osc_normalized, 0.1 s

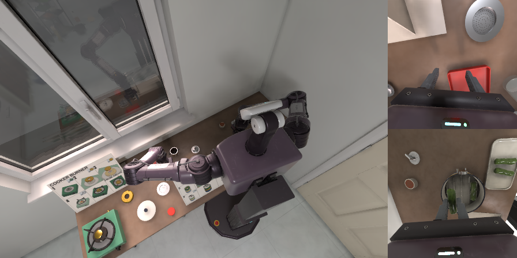R 368 -139 928, 10 2 -99, -96 -25 -10, 20. L 349 409 840, 0 0 -100, 9 100 0, 66. Base. Camera -168 274 2118, 51 -10 -85, -33 -94 -8

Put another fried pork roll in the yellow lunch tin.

[0.005, 0.003, -0.006, -0.005, 0.001, -0.014, 0.68, 0.000, 0.000, 0.000, 0.000, 0.000, 0.000, -0.19, 0.000, 0.000, 0.000]
